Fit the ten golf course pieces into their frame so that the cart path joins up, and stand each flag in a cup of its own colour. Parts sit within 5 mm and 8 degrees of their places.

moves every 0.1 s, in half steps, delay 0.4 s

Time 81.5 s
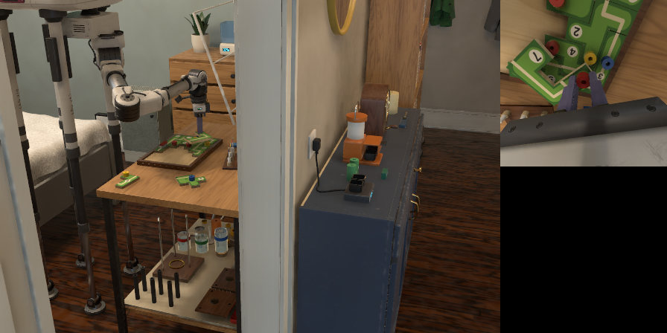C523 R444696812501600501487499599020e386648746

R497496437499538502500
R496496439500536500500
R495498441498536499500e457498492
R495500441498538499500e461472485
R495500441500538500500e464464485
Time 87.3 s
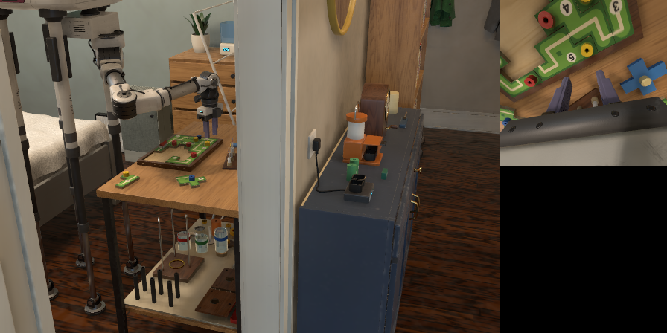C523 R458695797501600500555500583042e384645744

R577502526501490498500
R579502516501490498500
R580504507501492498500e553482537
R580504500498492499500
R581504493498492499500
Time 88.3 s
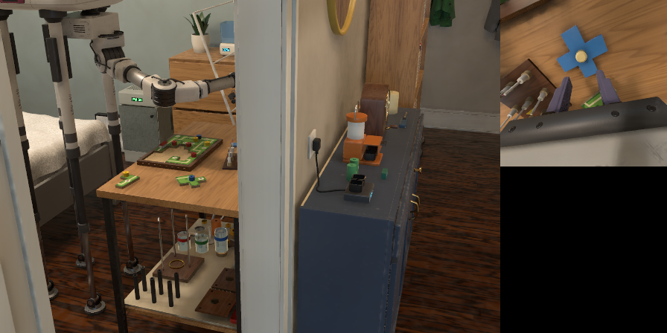C523 R497696810500600500540500592042e418640765

R582504487498494499500e552478580
R575516487500494497500e548488585
R562530487500494497500
R537544489
R516550494
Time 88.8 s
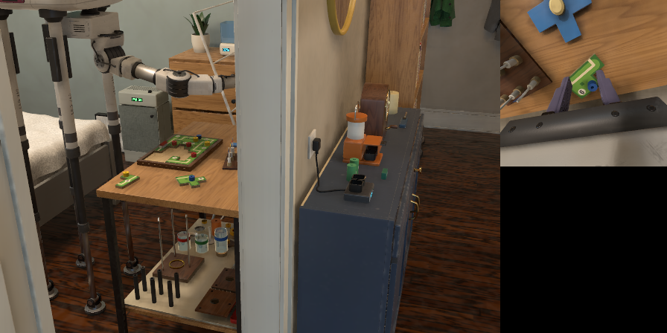C523 R517696807500600500535500594042e430635779

R503544495
R501534498
R501522498
R500516500
hold
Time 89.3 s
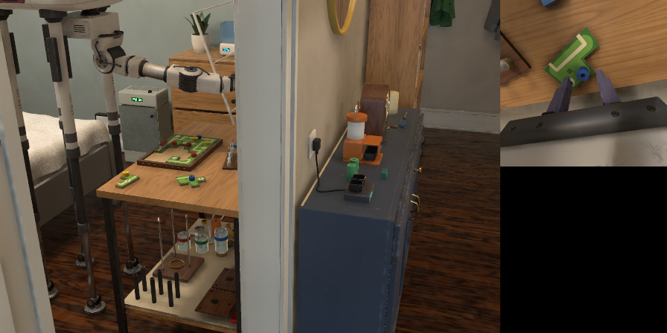C523 R528705805501600500532500595042e439635798

hold
R501500498
hold
hold
R499500502500500500460
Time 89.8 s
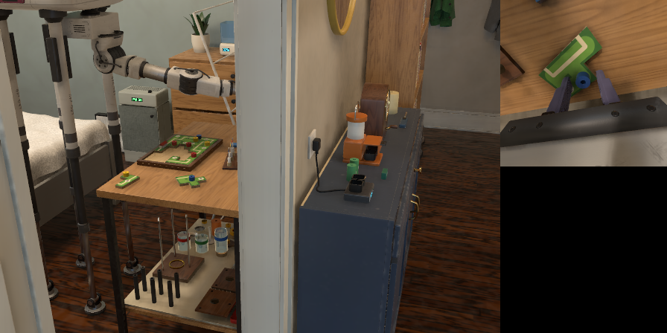C523 R528710805501600500532500595042e439638800

hold
R500500500
hold
hold
hold
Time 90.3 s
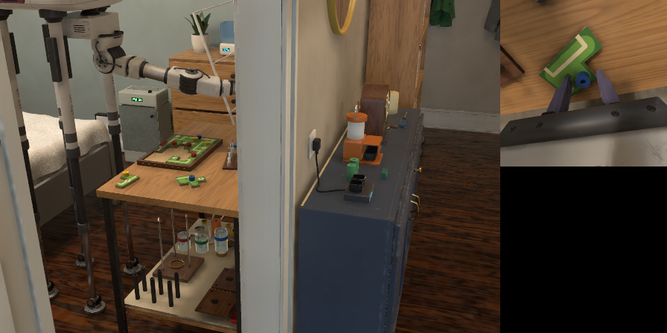C523 R528710805501600500532500595042e439638800

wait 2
R500490500
R499478502
R499462502
R497452500
R488442504502492501500
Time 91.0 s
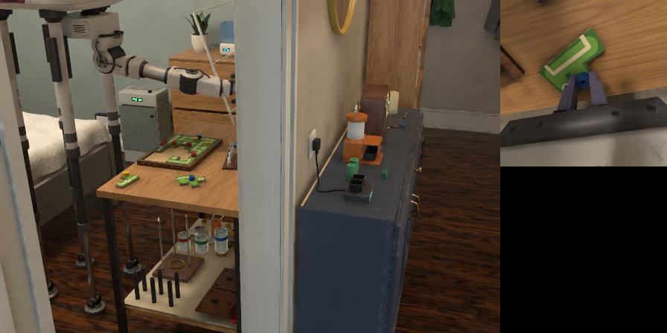C523 R528710805501600500532500595019e439638800

R472442505502482501500e482478441
R455462508500472500500
R442484510499466502500
R436500514500462503500
R436502514500462503500
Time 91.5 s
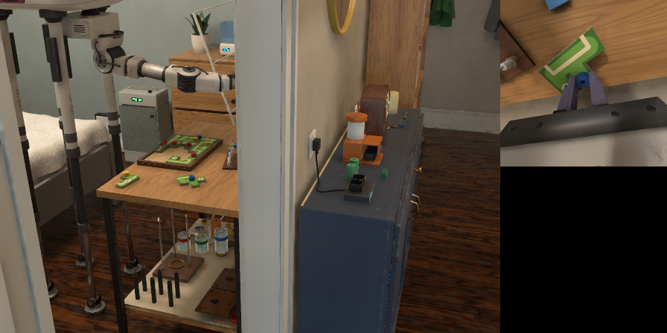C523 R527698805502600500529499596019e438634795

R438502515502462501500e465508449
R437500517502462501500e467504453
R437500517502462501500
R438500515500462503500
R438500515499462502500
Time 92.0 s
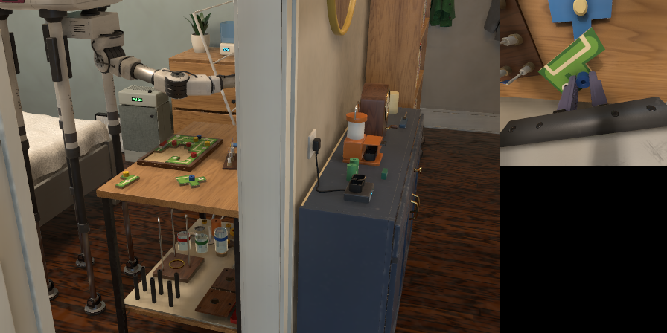C523 R512695808501600500498500600019e429635777

R438500515500462500500
R436502514502462501500e468502468
R438500513502462501500e470498469
R440500512499462502500e472498473
R442500510499462502500e473502476
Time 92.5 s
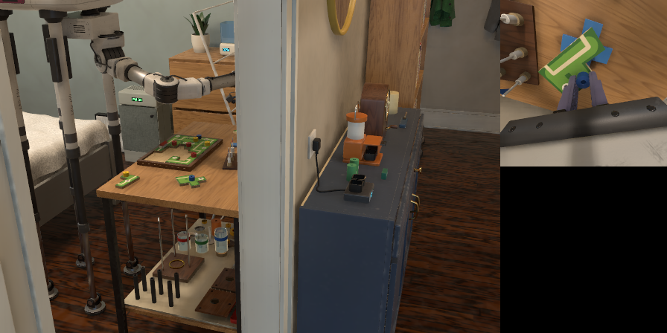C523 R496694813501600500464500593019e420637766

R445500506502462501500e471500475
R446502501502462501500
R446500497500462500500
R447498492499462502500
R449500489499462502500
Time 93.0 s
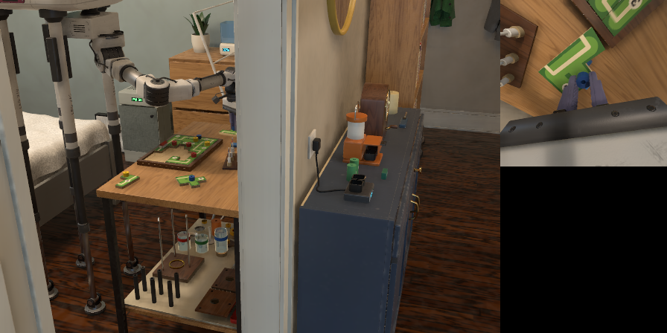C523 R480694816501600501435500576019e412637758

R451500486500462500500
R454500482500462500500
R453502480500462500500e459488474
R454502475499462502500
R455502471499462502500
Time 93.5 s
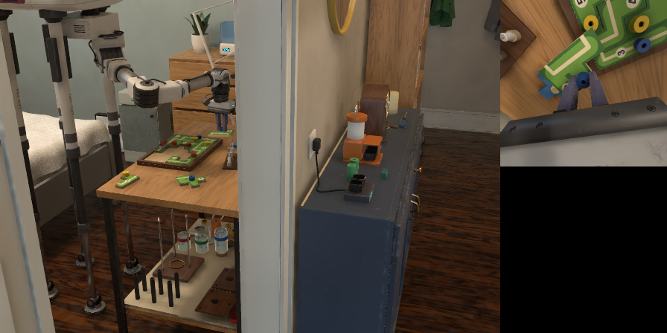C523 R467695815500600501413500549019e403637752

R457500468502462501500
R459498464502462501500
R460498463500464500500
R460498460500464500500
R461500458500462500500
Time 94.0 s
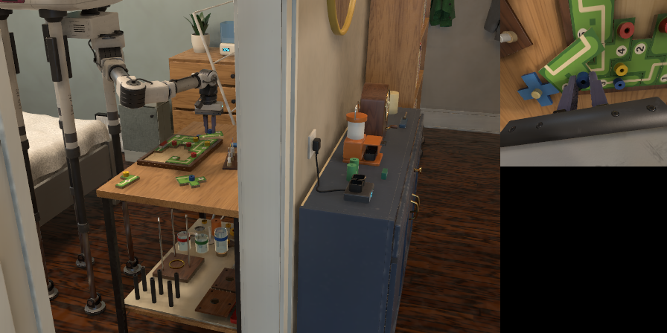C523 R455695809500600501401500516019e392635745

R462500457499462502500
R461500458499462502500e444478483
R459498457500462500500e437478485
R459498457500462500500e436480487
R461498458500462500500
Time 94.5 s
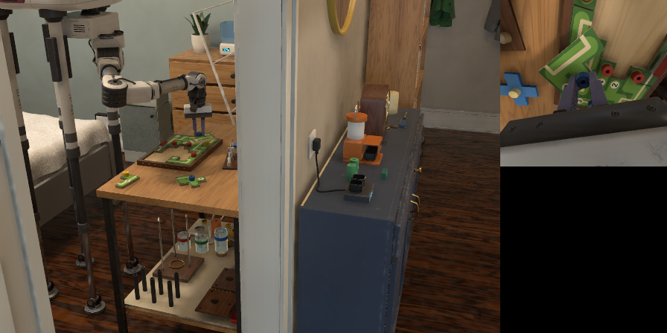C523 R444695799500600501402500482019e377633739

R461500458500462500500
R461498458500464500500
R462500457500464500500
R467504460500466500500
R475518470500474500500
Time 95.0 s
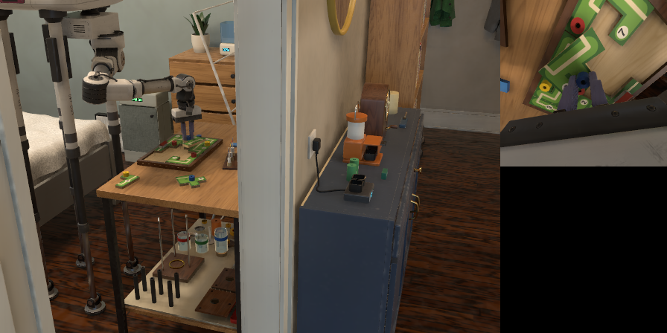C523 R434695788499600501413500450019e361628736

R482530480499482502500
R492534490499490502500
R498532496
R501524498
R500516500
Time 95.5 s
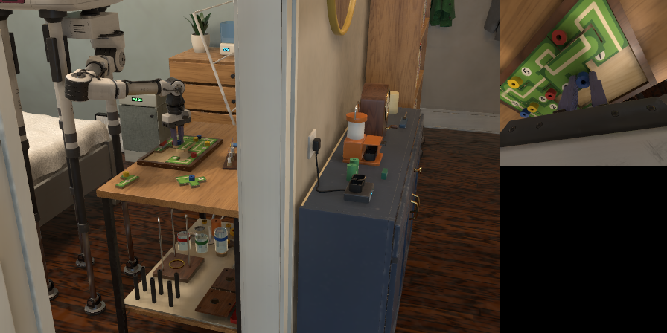C523 R425697779499600501431500428019e346625736

hold
R502502501
hold
R500500500501500498500
hold
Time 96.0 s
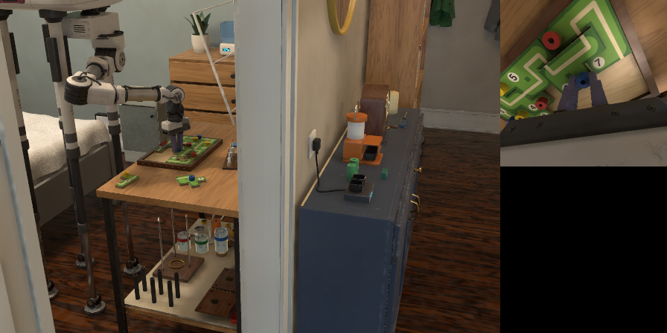C523 R424703778498600500433499426019e346629736

hold
hold
R502502501
hold
R500502500
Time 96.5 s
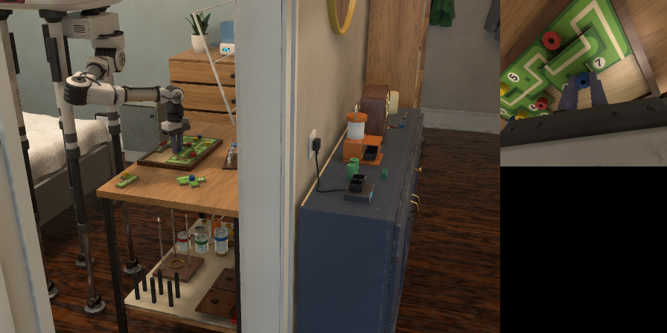C523 R425703778499600501433500426019e345629736

R500502500
hold
hold
hold
hold
hold
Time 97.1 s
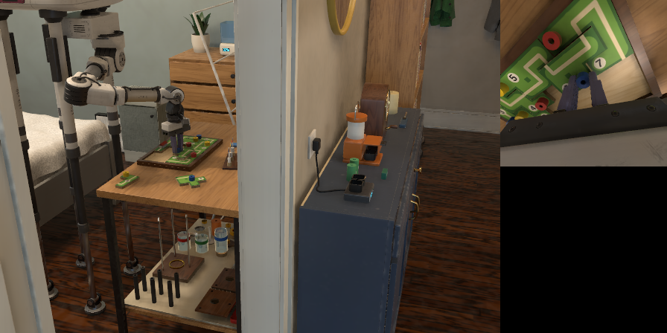C523 R425704778499600501433500426019e345629736

R500502500
R500504500
R500506500
R500506500
R500506500
R500506500
R500508500
R502508501
hold
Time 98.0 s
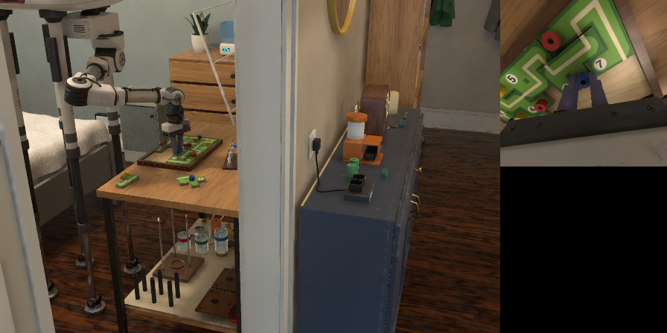C523 R425705778499600501433500426019e345630736

R500502500
hold
hold
R500500500500498500522
hold
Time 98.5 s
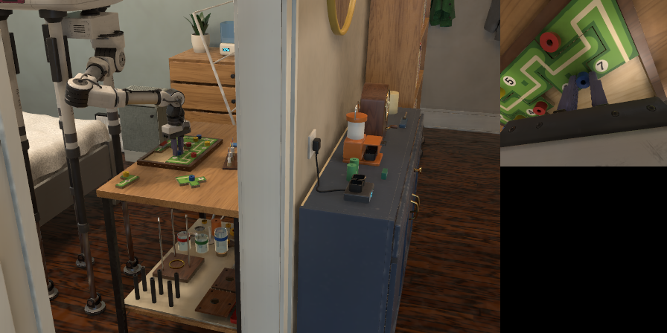C523 R425707778499600501433500426019e346631736

hold
hold
hold
hold
hold
hold
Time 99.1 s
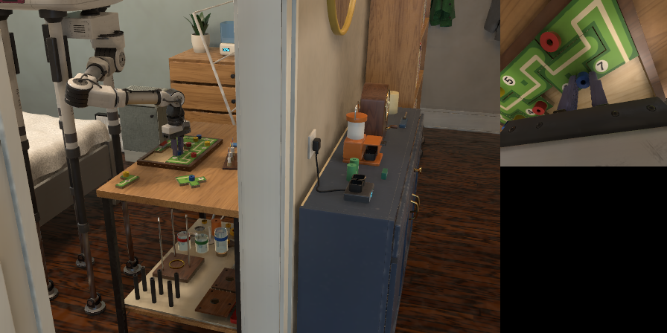C523 R425707778499600500434500425025e346631736

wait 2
R500492500
R500480500
R500466500
R497456498e498470499
R483454483
R468458466
R454474451
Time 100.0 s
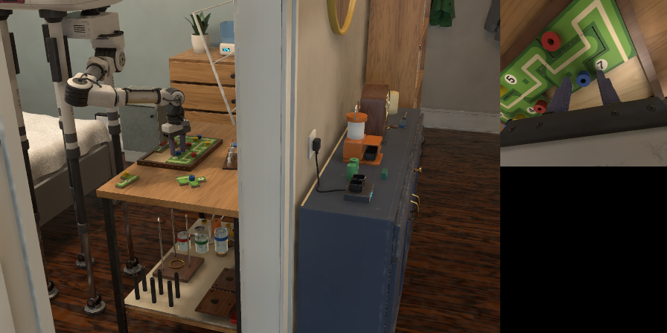C523 R425705778499600500434500425041e346630736

R447492443
R445500440
R446502438
R445502440
R443502441
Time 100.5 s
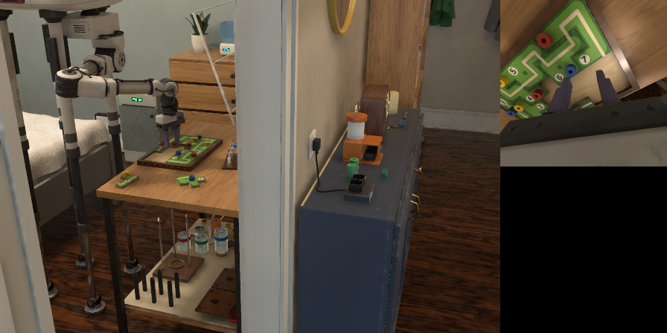C523 R419695772499600500434500425041e336622737

R443502441e438480530
R443502441e445482530
R445502442
R447502443
R445500442
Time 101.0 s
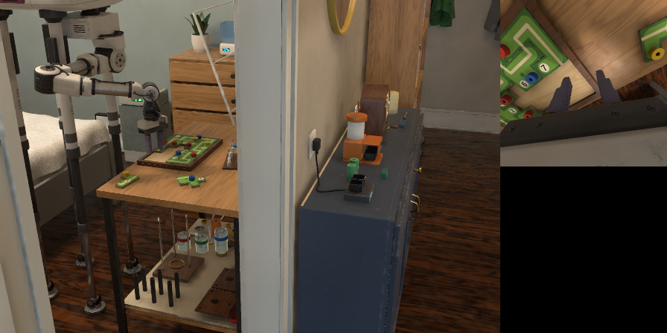C523 R404695756499600501434500425041e316620744

R445504442
R451516449
R459530457
R477542474e492512504
R491548489
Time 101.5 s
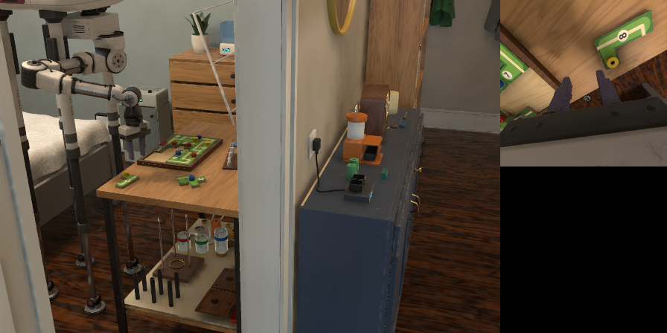C523 R390695741499600501434500425041e302617752

R501544498
R500536500
R500524500
R502514501
R500506500
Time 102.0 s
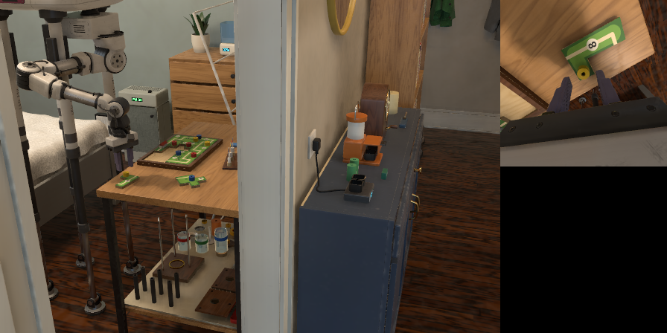C523 R381704732499600501434500425041e297620755

R500502500
hold
hold
R500500500500500500460
hold
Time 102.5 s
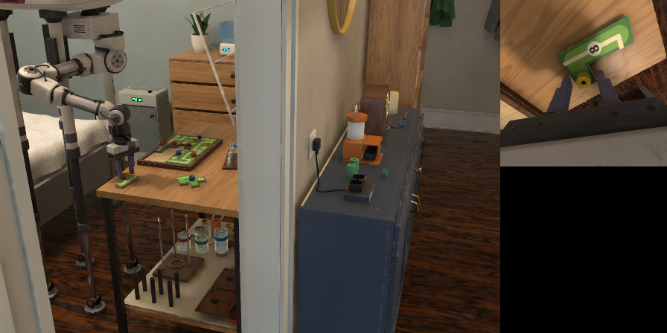C523 R382709732499600501434500425041e298623755

hold
hold
hold
hold
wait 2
R500490500
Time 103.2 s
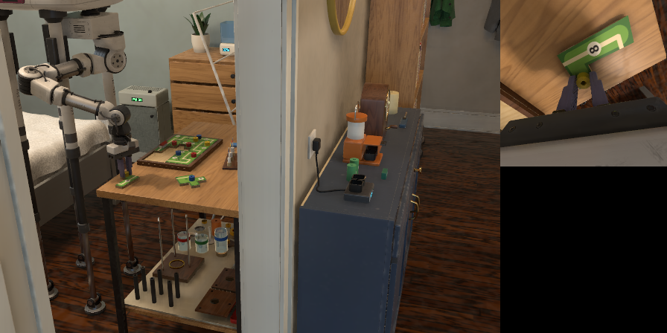C523 R382710732499600501434500425020e298623755

R500478500
R502462501
R502452504500502500500
R509446511500512500500
R517448521500524500500
R525468530500532500500
R529488535500536500500
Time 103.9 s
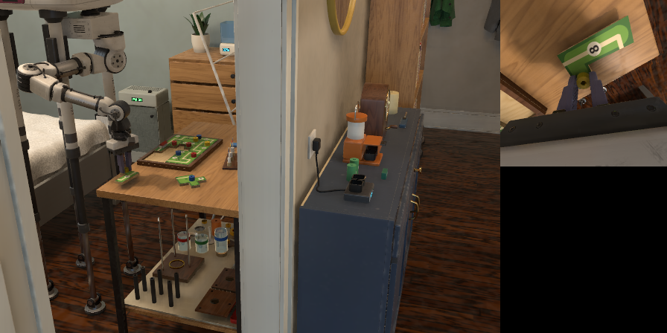C523 R382704732499600500434500425020e297621755

R533498537500538500500
R531500539500538500500e525504481
R531500539502538501500e525504481
R530500538500538500500e524508483
R530500538500538500500e526512484
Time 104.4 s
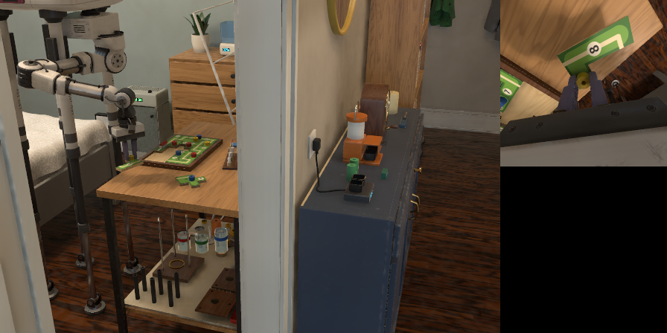C523 R387695739499600500417500444020e299618754

R531498539500538500500
R531500539500538500500
R530502538500538500500
R531500539501538498500
R531498539500538500500
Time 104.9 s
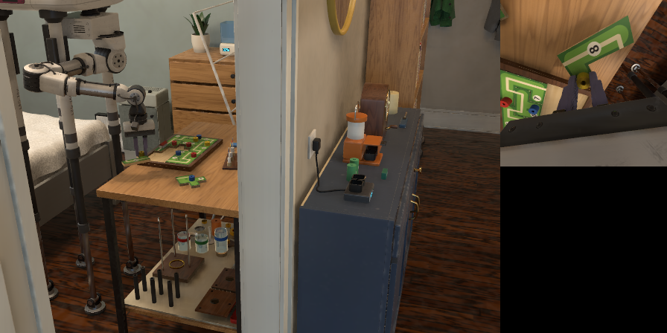C523 R396695749499600501403499476020e305620749

R531500539500538500500
R531500539500538500500
R531500539500538500500
R531500539500538500500e546512483
R531500536500538500500
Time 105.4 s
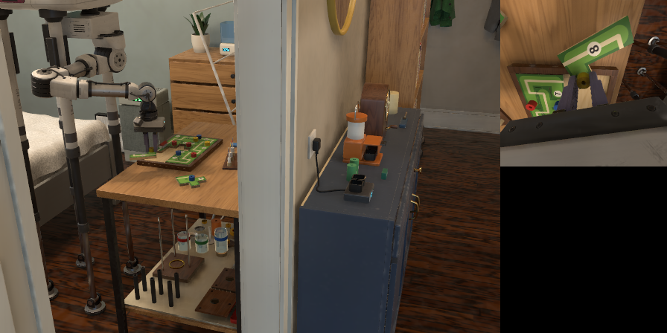C523 R404695759499600501400499510020e314624745

R526502533500536500500
R519512528501528498500
R516524523501522498500
R510532514
R504532505500504500500
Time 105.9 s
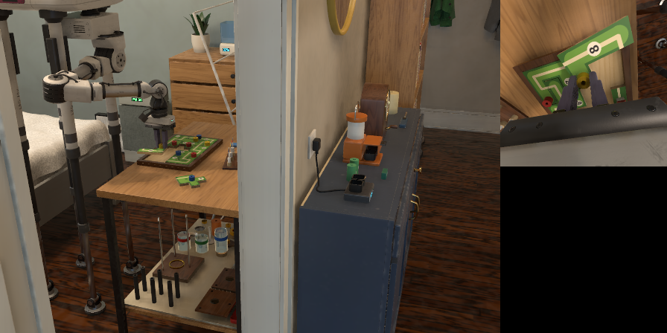C523 R412695768500600501410499543020e325628740

R500524500
R500516497
hold
hold
hold
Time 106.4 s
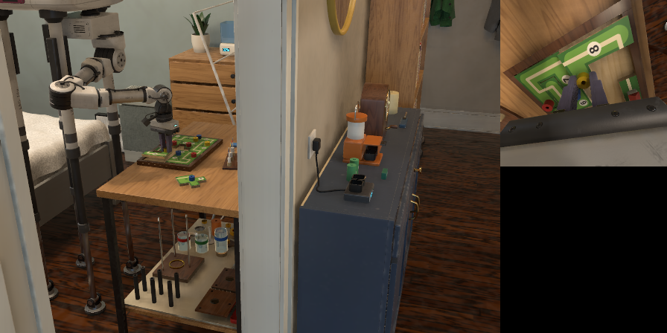C523 R415702772500600501416500554020e330634740

R500500500
hold
R500502500
hold
R498504499
R498504499
R500506500
R502506501
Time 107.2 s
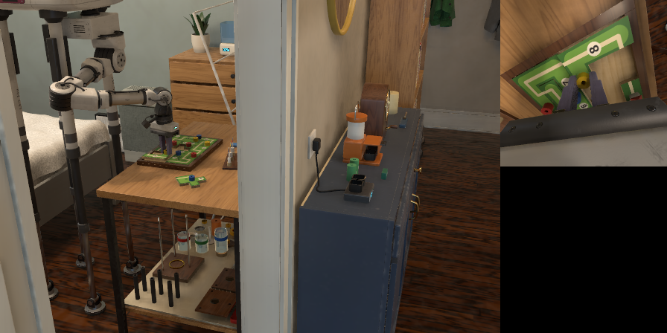C523 R414704772500600501416500554020e330635740

R503508500
R501508498
R498506499
R498506499
hold
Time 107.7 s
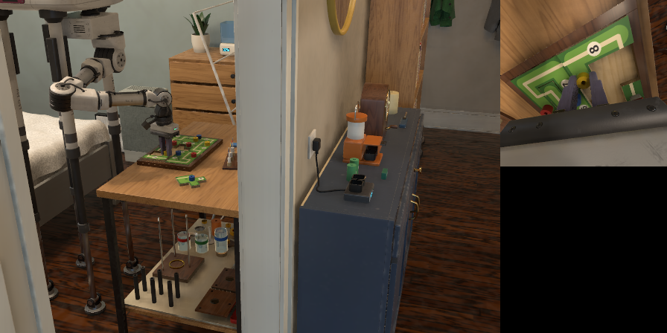C523 R414705772501600501416500554020e330635740

hold
hold
R500500500500500500522
hold
hold
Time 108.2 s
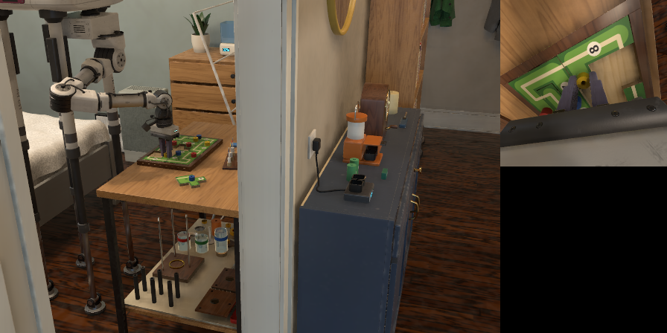C523 R414707771500600501416500554020e330636740

hold
hold
hold
hold
hold
R501492498
